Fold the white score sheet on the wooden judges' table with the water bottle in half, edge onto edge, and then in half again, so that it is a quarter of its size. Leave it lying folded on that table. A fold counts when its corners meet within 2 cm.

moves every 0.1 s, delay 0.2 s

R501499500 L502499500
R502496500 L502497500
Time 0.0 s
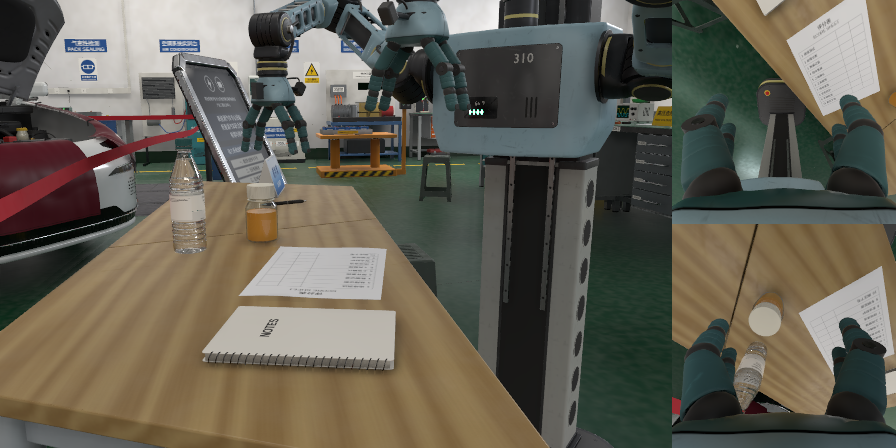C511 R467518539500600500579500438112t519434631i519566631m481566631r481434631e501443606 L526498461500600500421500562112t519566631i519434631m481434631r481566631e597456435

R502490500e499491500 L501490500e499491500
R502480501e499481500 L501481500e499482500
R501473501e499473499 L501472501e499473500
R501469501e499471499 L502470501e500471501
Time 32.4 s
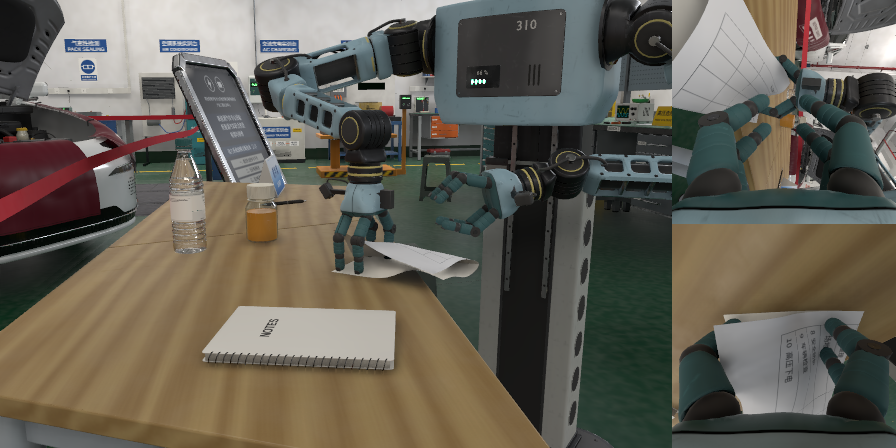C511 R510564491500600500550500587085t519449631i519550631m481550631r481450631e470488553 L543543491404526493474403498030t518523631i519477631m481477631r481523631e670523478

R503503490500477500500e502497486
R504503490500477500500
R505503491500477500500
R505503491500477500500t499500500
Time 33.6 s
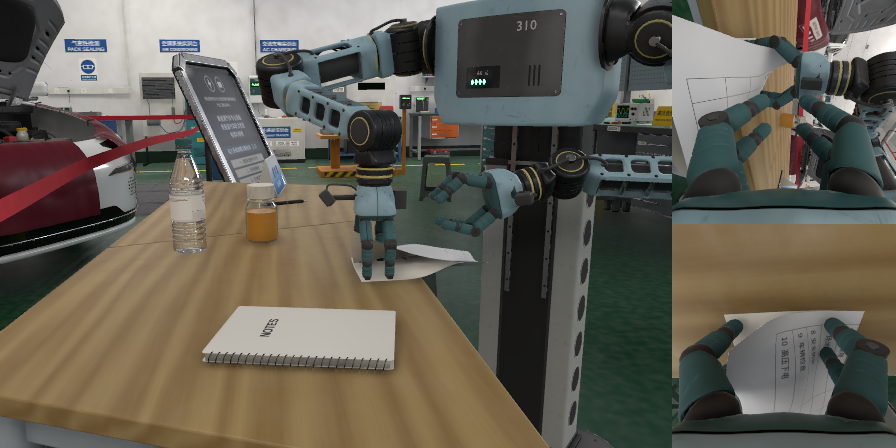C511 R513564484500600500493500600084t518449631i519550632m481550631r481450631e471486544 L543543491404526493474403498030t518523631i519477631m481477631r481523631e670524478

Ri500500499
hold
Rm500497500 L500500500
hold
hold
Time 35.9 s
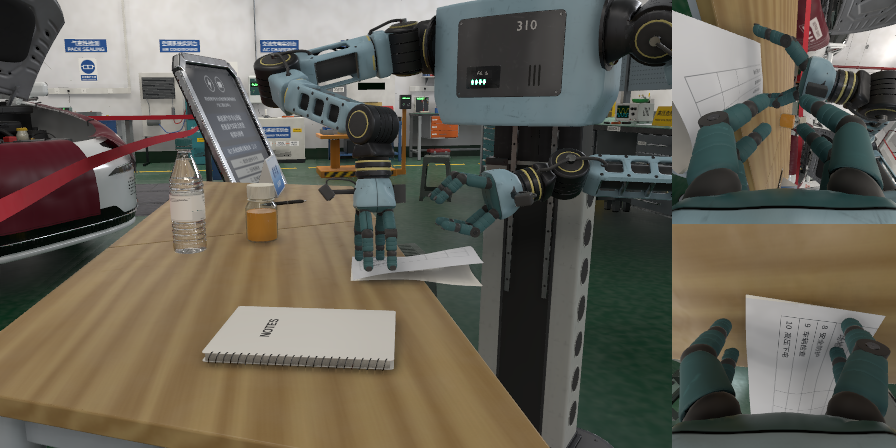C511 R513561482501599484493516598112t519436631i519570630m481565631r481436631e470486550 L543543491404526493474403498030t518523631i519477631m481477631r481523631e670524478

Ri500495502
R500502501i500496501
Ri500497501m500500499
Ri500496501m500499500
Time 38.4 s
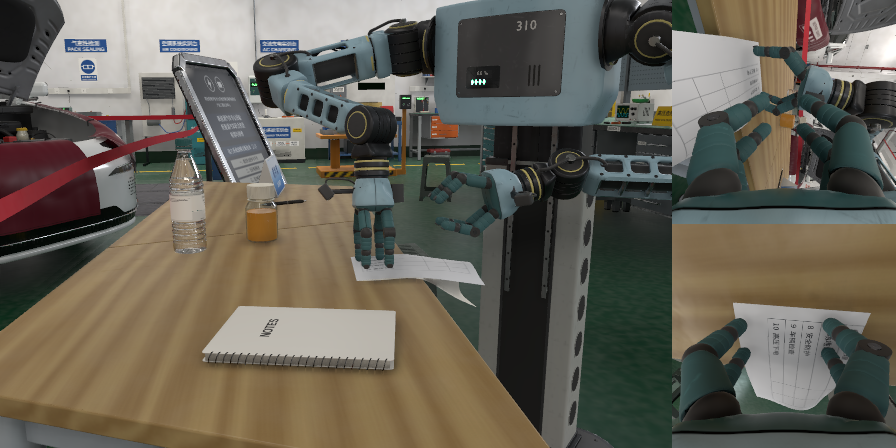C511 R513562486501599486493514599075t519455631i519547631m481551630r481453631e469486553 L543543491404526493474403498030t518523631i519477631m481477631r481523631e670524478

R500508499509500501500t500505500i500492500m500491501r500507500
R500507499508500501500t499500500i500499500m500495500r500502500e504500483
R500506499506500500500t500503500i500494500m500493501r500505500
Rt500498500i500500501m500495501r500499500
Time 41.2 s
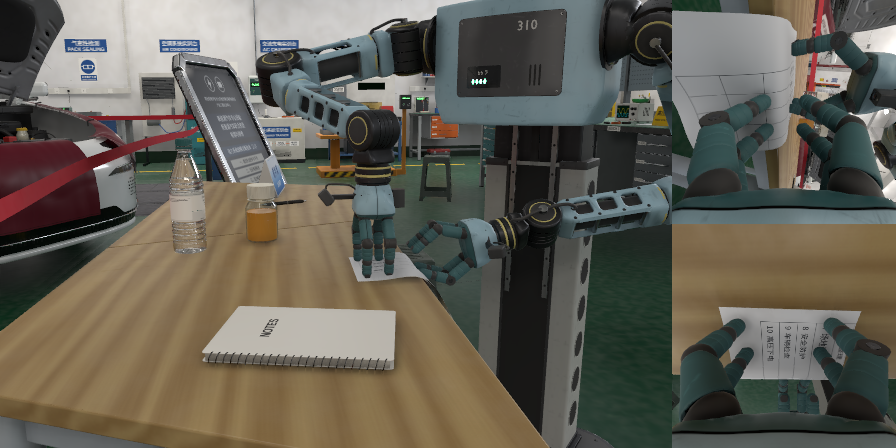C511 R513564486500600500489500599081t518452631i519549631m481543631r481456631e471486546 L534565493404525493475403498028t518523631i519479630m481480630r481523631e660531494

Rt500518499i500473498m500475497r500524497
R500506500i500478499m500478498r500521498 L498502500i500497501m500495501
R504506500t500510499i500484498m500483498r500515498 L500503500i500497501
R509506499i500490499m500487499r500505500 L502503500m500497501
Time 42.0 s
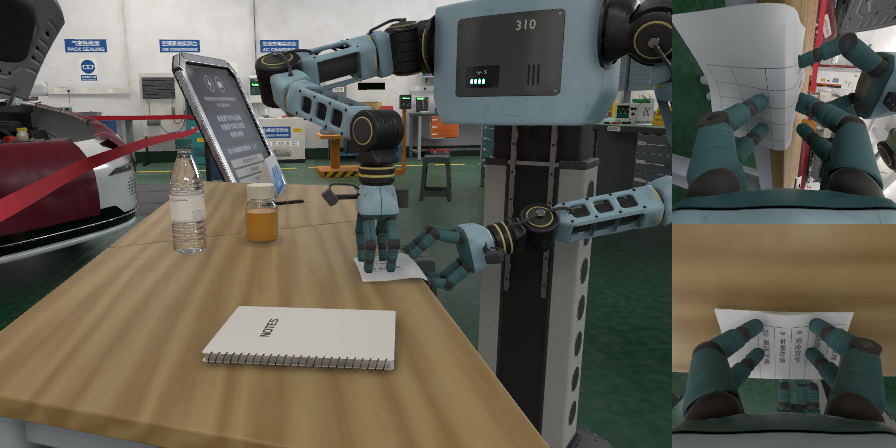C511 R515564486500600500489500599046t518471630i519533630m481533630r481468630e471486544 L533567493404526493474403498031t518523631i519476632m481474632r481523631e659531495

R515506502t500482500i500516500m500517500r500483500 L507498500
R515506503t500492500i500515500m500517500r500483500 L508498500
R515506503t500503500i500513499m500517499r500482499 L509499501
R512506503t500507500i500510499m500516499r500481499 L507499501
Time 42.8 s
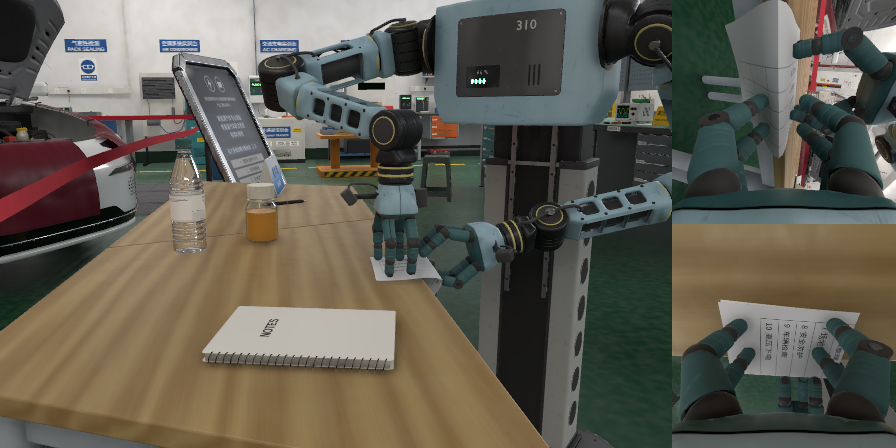C511 R522564486500600500489500599081t518455631i519552631m481542631r481457631e473488541 L537566493404526493474403498030t518523631i519477632m481476632r481523631e663529497

Rr500499499 Lt500498500i500502500m500503500r500499500
Rr500510501 Lt500499500i500501500r500499500
Rr500512501 Lt500498500i500501500m500502500r500498500
Rr500510501 Lt500497499i500504499m500504499r500496499
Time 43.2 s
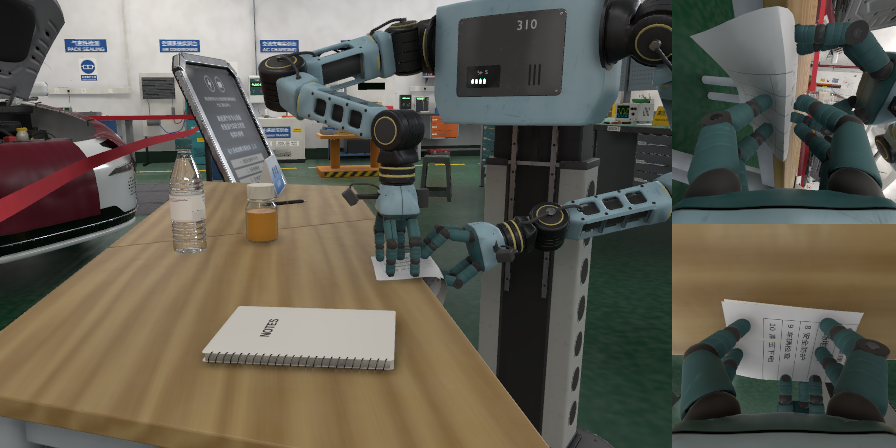C511 R523564486500600500489500599070t518458631i519544631m481545631r481445630e473488540 L537566493404526493474403498025t518521631i519479631m481480631r481520631e663529497

Rt500497500r500506500 Lt500498500i500501500m500502500r500499500
Rr500505500 Lt500496499i500506498m500506498r500495498
Rt500496501r500505501 Lt500500501i500500501m500501500r500500501
Lt500497499i500505499m500505499r500495499
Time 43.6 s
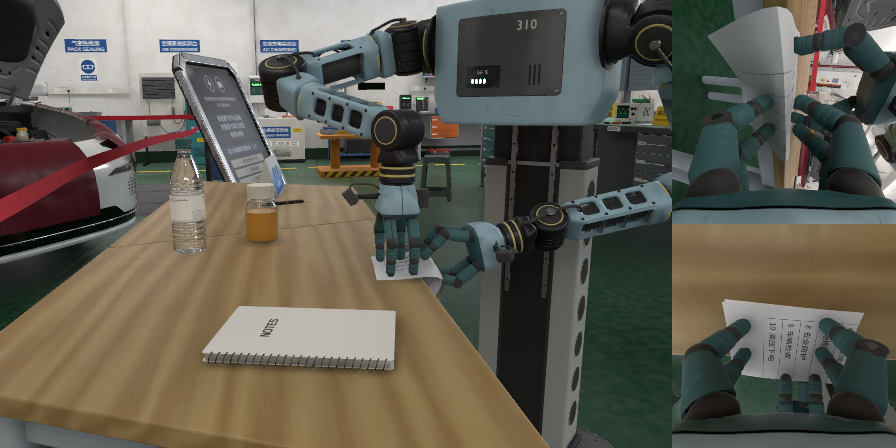C511 R523564486500600500489500599070t518458631i519544631m481545631r481453630e473488540 L537566493404526493474403498021t518518631i519481631m481482631r481518631e663529497

Rt501495500r500505501 Lt500500501i500499501m500499501r500501501
Rm500508499 L499501500t500498500i500502500m500501500r500499500
Rm500501500r500506501 Lt500494498i500509497m500508497r500492497
Ri500501501m500493501r500507501 Lt500499500i500501500m500501500r500499500
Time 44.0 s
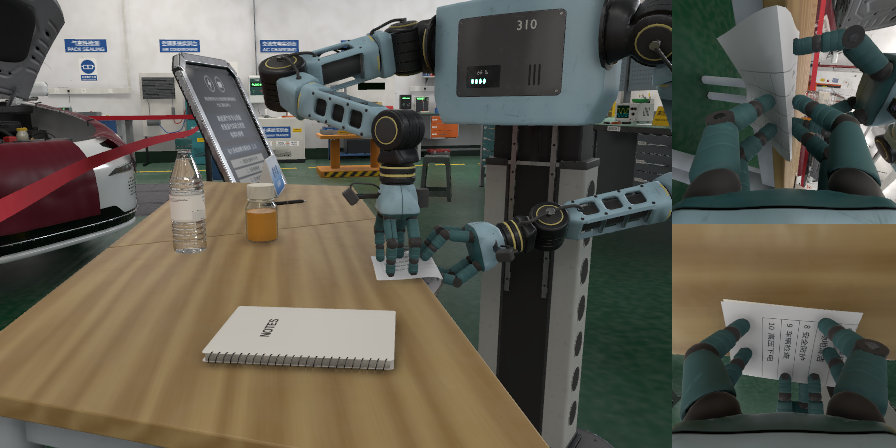C511 R523564487499600499489501599071t519456631i519543630m481556630r481453631e473488540 L537566493404526493474403498017t518516631i519483631m481484631r481516631e663529497

Rt500497500m500489501 Lt500494498i500509497m500509497r500492497
Rt499500500i500501501m500488501r500507501 Lt500502501i500500501m500499501r500501501
Rt499502500m500489500r500508501 Lt500496499i500508498m500507498r500493498
Rm500490500 Lt500502501i500501500m500500501r500501501
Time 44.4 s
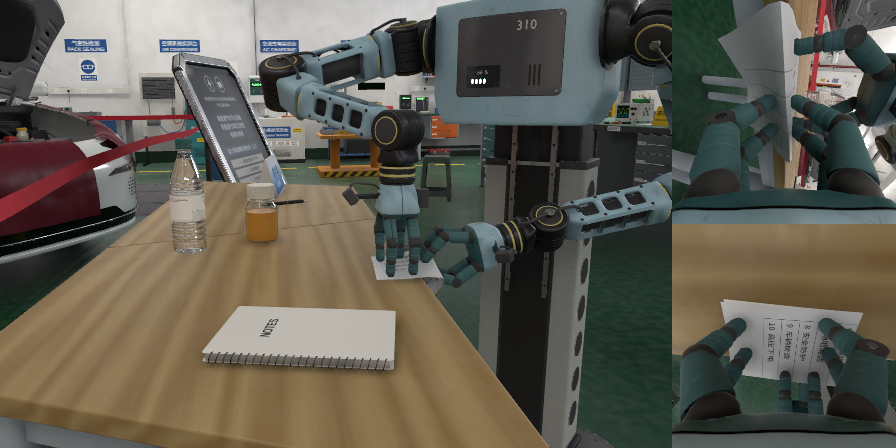C511 R523564486500600499489501599074t519453631i519544631m481550631r481454631e473488540 L537567493404526493474403498010t518512630i519485630m481486630r481514630e663529498

Rm500491500 L499501500t500495498i500509496m500509497r500492497
Ri500502501m500492500r500509501 Lt500490496i500518493m500517493r500483493
Rt500501500 Lt500487494i500522490m500521490r500479490
hold
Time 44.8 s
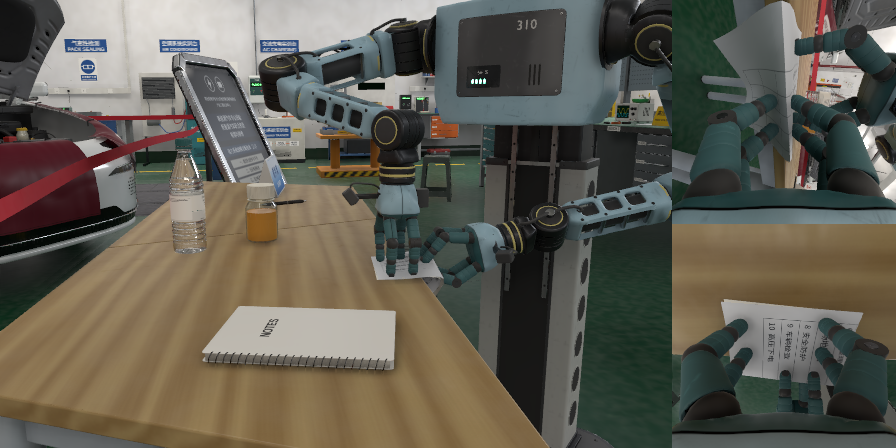C511 R523564486500600499489500599072t518455631i519544631m481544631r481454631e473488540 L537567493404526493474403498010t518512630i519486631m481487631r481514630e663529498

Rr500509500
Rm500498500
L498500500
Rm500499500 L498501500
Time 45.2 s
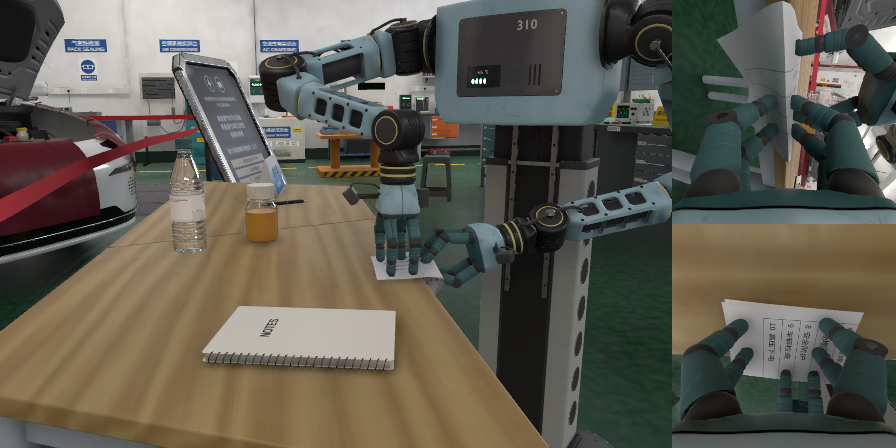C511 R523564486499600500489500599072t518455631i519544631m481541631r481455631e473488540 L537567493404526493474403498009t518511630i519486631m481487631r481513630e663529498

Rm500500501r500509501
L497501500
Rm500501501 L497502500
hold
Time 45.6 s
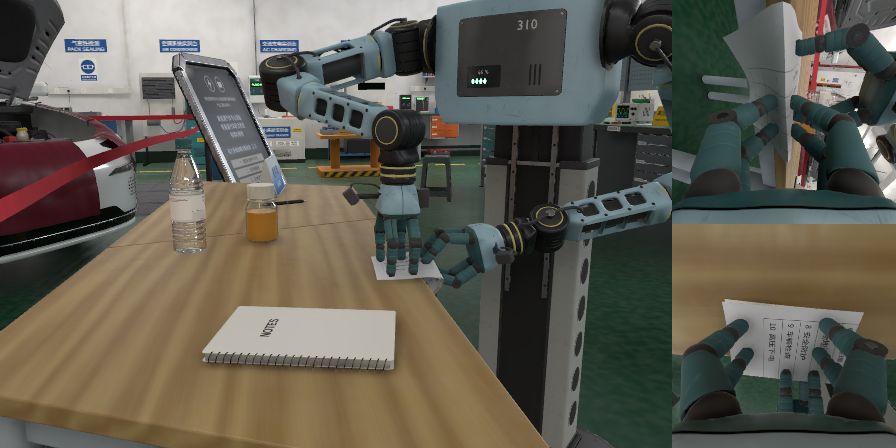C511 R523564486499600500489500599072t518456631i519544631m481541631r481456631e473488540 L537567493404526493474403498009t518511630i519486631m481486631r481513630e663529498

Ri500501500
Rm500502501
hold
Rm500503501r500509500
hold
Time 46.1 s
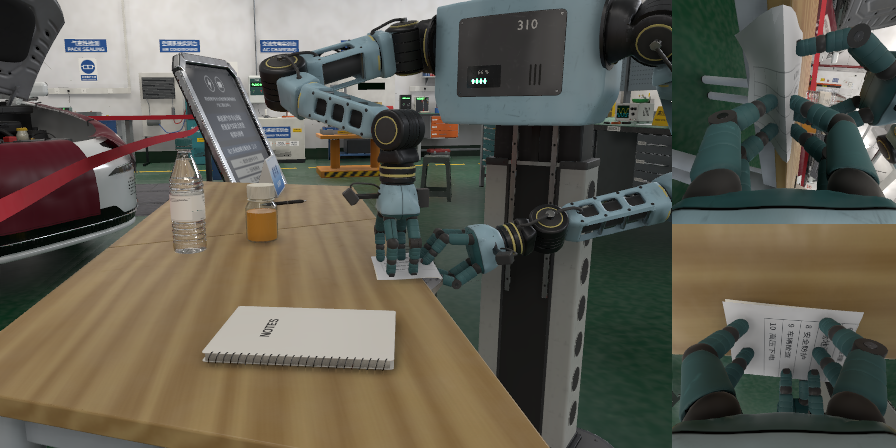C511 R523564486500600500489500599072t518456631i519544631m481542631r481456631e473488540 L537567493404526493474403498009t518511630i519486631m481486631r481513630e662529498

R499500503t500493500i500508499m500511500r500502501
R496483502500502500500i500509499m500513500r500500501
R492464502500503500500t500493500i500509499m500516499r500497501
R488449502500504500500t500495500m500509499r500492500
R484445506500504501500t500495500i500504500m500504499r500489499
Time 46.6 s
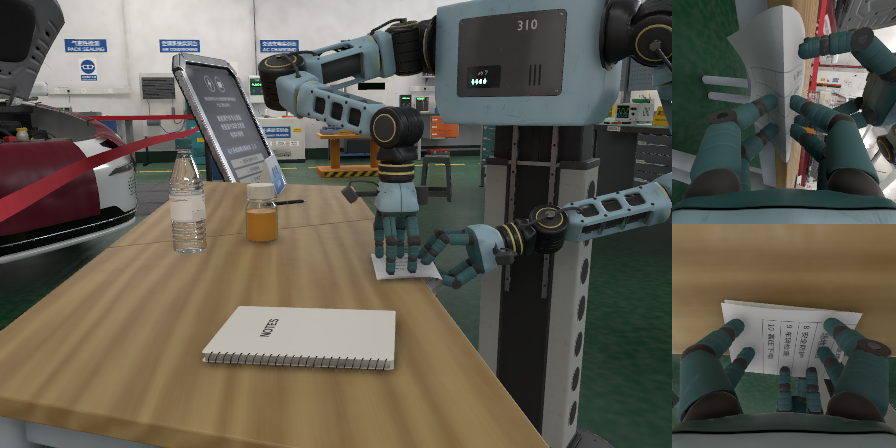C511 R522561487500600500491500600084t518450631i519551631m481550632r481457632e473487541 L537568493404526493474403498009t518511630i519486631m481486631r481513630e663529498

R478443511500504501500
R473444517500504500500t500497500i500503500m500501500r500492499e490470532 L501497500500500501500
R467447521501503500500 L513489501500500503500
R464452525501503500500t500497500i500502500m500502500r500496500 L523479502500500504500
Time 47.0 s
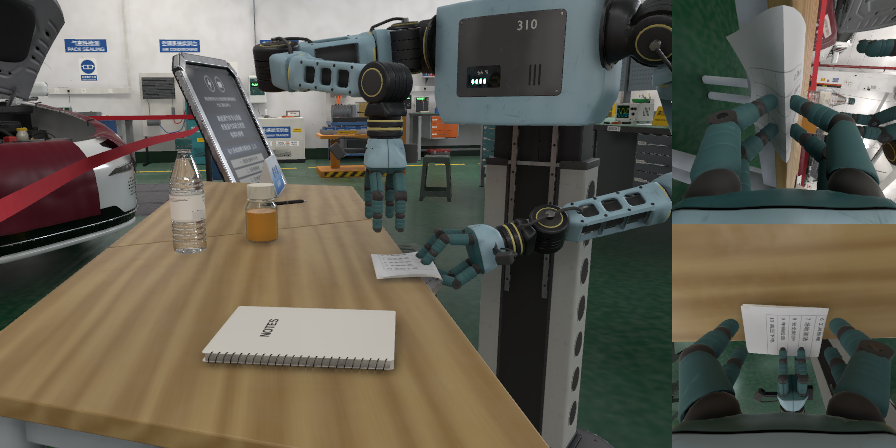C511 R515540489500600499496501600095t518444631i519556631m481556631r481446631e468477550 L537567493404526493474403498009t518511630i519486631m481486631r481512630e663529498

R463460528501504500500 L523470502499500505500
R463470530501504500500 L516465502499500505500m500517491
R462481532501504500500 L508460501499500505500
R462489534501503500500 L501457501500500505500
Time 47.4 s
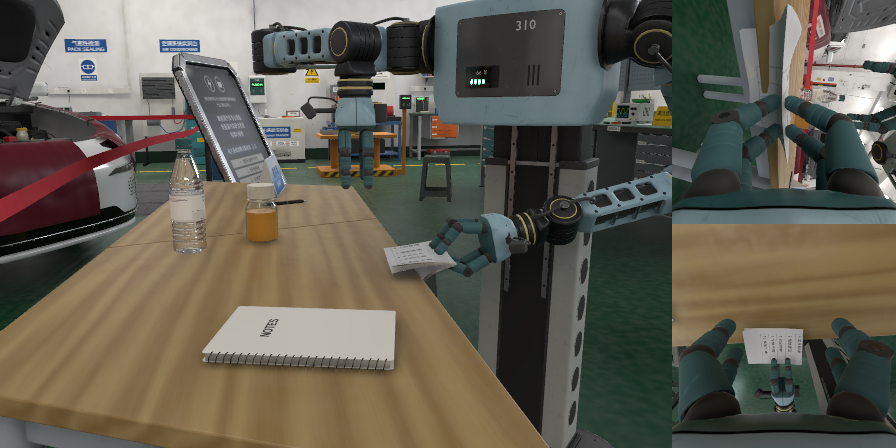C511 R503527498500600499500501600100t518442631i519558631m481558631r481442631e467470566 L544559493403522493479402499002t518507628i519489630m481491629r481508628e670524501

R462493539501503500500 L494459502500500503500
R462495543501503501500 L486464506500500501500e491510463
R461495546501503501500 L475471511500500499500
R460496548501503501500 L470479514500500498500
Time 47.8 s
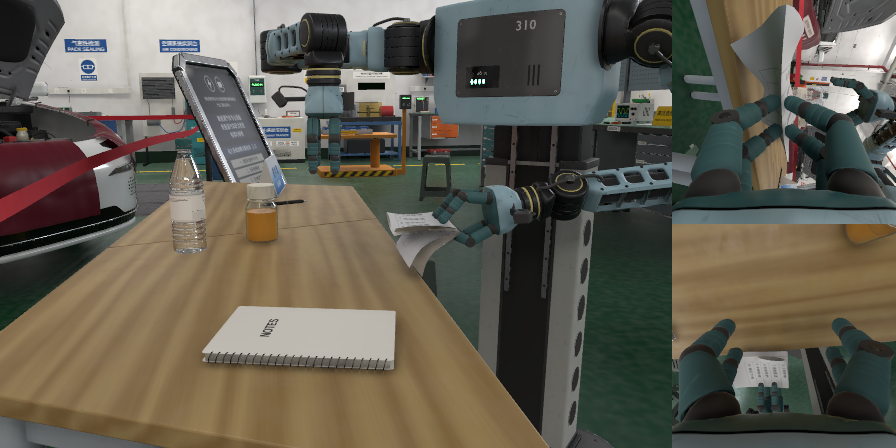C511 R489523510500600499504500600100t518441631i519558631m481558631r481442631e470470584 L542545494402518493482402499002t518507628i519489630m481491629r481508628e671524491

R459497549501503500500 L477487512
R459498549501503500500
R460498547501503501500
R460500545501503501500
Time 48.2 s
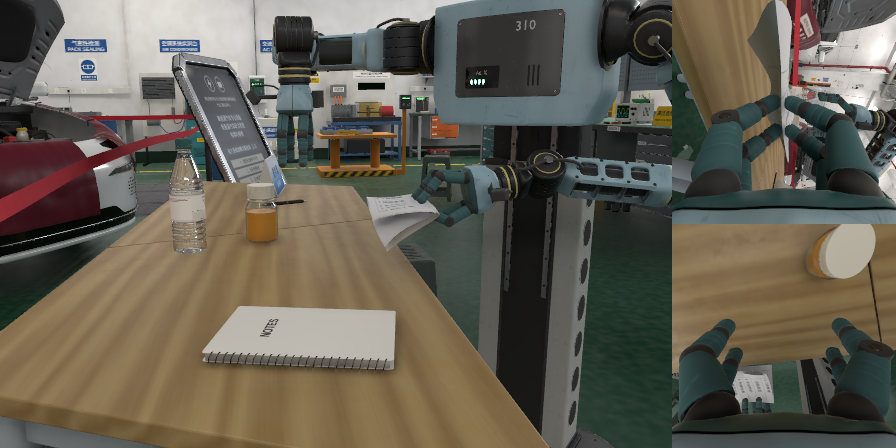C511 R475523526501600500507500600100t518441631i519558631m481558631r481442631e479470602 L534540498402520493480402499002t518507628i519489630m481491629r481508628e663530486

R460507541e522502526
R463512535e517502518
R475511524e510502511
Re504501505
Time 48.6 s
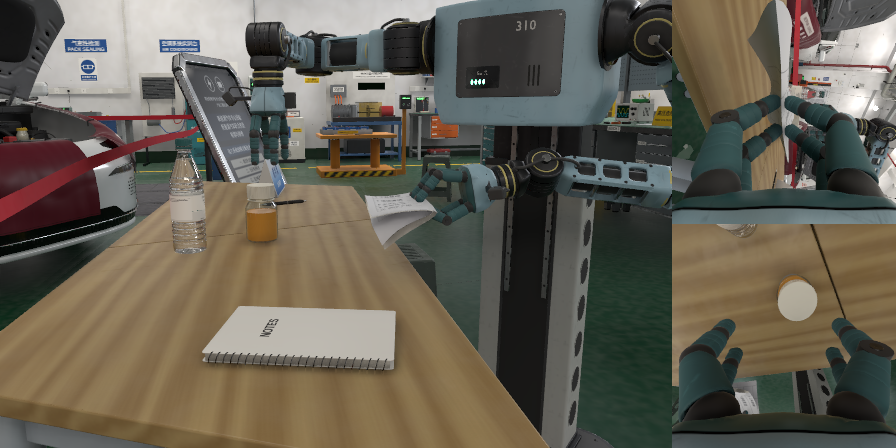C511 R462524540500600500510500600100t518441631i519558631m481558631r481442631e488470612 L534540498402520493480402499002t518507628i519489630m481491629r481508628e662530485

hold
hold
hold
hold
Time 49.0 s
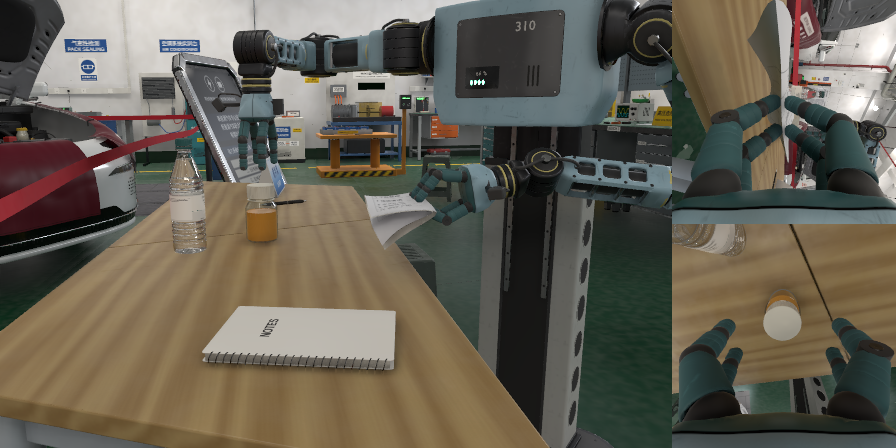C511 R459526543500600500510500600100t518441631i519558631m481558631r481442631e489470613 L534540498402520493480402499002t518507628i519489630m481491629r481508628e662530485

hold
R501499499
hold
hold
R501499499
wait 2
R502511499t500503500i500497500m500497500r500502500 L484499516500503499500
R503523499t500504501i500493501m500493501r500505501 L468500532500507498500t500487494i500525486m500523487r500478488
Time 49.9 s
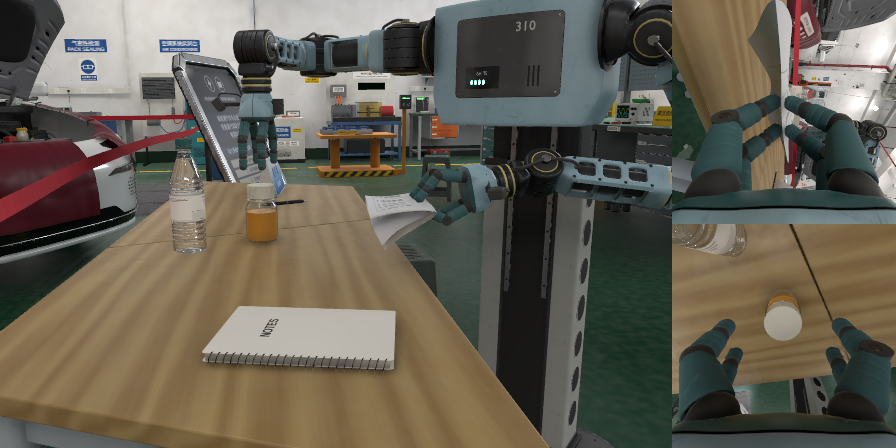C511 R459526543500600501510499600100t518441631i519558631m481558631r481442631e489470613 L534540498402520493480402499002t518507628i519489630m481491629r481508628e662530485

R503533500t500512502i500481502m500482502r500517502 L456500542500509497500t500486493i500526484m500525485r500477486
R502536500t500505500i500494500m500494500r500504500 L454500544500511497500i500527484e442518499
R501536500m500497499r500502499 L457500542499511497500r500477486e443513499
R502535500t500501499i500500499m500500499r500500499 L460500539499511497500e446508497
